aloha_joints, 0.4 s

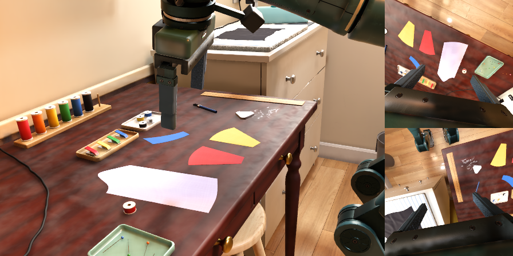R joints 101 4 -80 71 -83 103 -111, 479 33 279, 0 0 -100, 0 100 0, 110. L joints -2 74 26 84 82 -100 0, 381 584 177, 22 -14 -97, -17 97 -18, 110. Torso joints 318. Camera 90 1022 352, 50 -77 -39, -86 -51 -7
[-0.033, 1.293, 0.452, 1.467, 1.423, -1.751, 0.004, 1.00, 1.761, 0.071, -1.400, 1.237, -1.449, 1.805, -1.945, 1.00, 0.318]

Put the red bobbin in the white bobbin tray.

[0.293, 1.219, 0.113, 1.208, 1.284, -1.624, -0.169, 1.00, 1.762, 0.070, -1.399, 1.235, -1.448, 1.806, -1.946, 1.00, 0.318]
